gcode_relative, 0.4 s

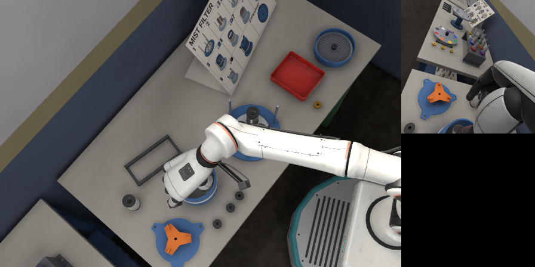R 672 130 1086, 0 5 -100, 70 71 3, 38, tips 21 26 176, 21 107 178, 9 62 105, -14 57 94, -30 56 85. Camera 474 298 2308, 18 -27 -95, -95 -29 -9

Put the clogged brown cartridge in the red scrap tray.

G91 G1 X-32.9 Y-68.3 Z12.2 A-0.6 B-0.2 C-2.2 S37.8
